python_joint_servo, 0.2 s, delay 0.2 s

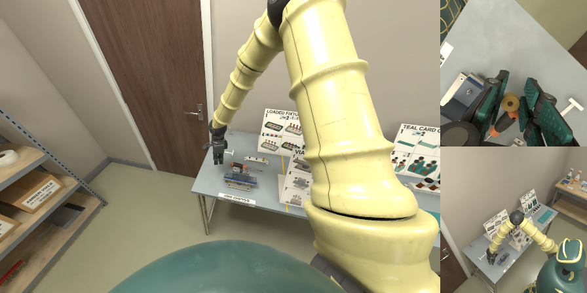R joints 133 5 13 112 -32 -25 -51, 684 -149 117, 2 0 -100, 100 -8 2, 26. Torso joints 775. Camera 131 -22 749, 71 -18 -68, -24 -97 0
arm.servo_j([2.319, 0.090, 0.220, 1.953, -0.560, -0.428, -0.886])
arm.gripper.move(0.026)
torso.move(0.775)

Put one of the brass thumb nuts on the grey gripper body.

arm.servo_j([2.387, 0.116, 0.201, 2.124, -0.699, -0.352, -1.029])
arm.gripper.move(0.000)
